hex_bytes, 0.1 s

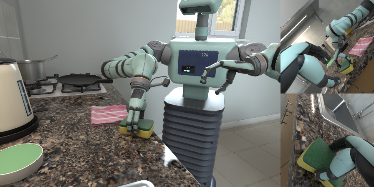R -3 239 466, 0 100 0, -33 0 -94, 45, tips 13 12 104, 17 69 105, 4 70 105. L 218 113 493, -57 82 -2, 82 58 2, 46, tips 12 -11 104, 18 -69 105, 3 -69 105. Camera 266, 1 28 96, 100 -2 0

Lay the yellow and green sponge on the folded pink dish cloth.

7D67DE76F800800800A037FF7EB80D8008008008008008008008008008008008006E1800800800800800800800800800
